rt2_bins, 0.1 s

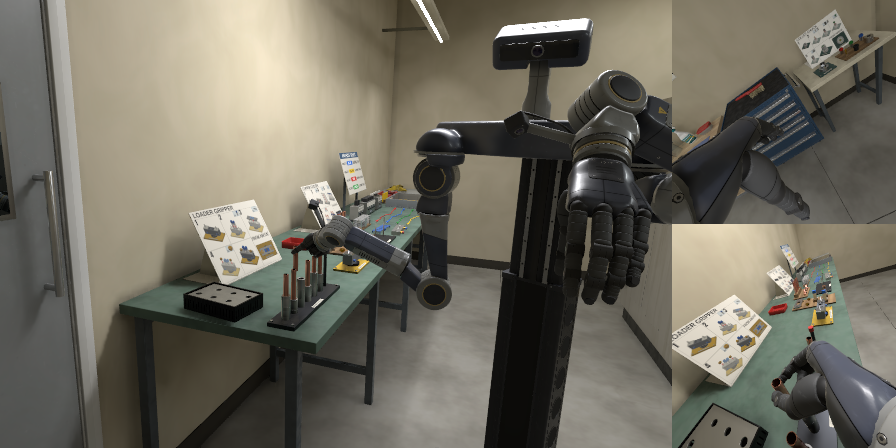R 204 -625 203, 36 -75 -56, -90 -43 0, 4, tips 16 33 124, 17 58 125, 7 45 63, -10 42 56, -22 41 51. L 516 269 416, 13 -4 -99, -89 -45 -9, 96, tips 15 12 123, 21 -106 124, 4 -106 125, -13 -107 122, -28 -104 102. Base. Camera 1027 432 561, -67 -72 -20, -73 68 3

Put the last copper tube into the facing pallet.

0 126 131 124 128 128 128 255 128 128 128 128 128 128 128 128 128 128 128 128 128 128 128 128 128 128 128 128 128 0 128 128 128 128 128 128 128 128 128 128 128 128 128 128 128 128 128 128
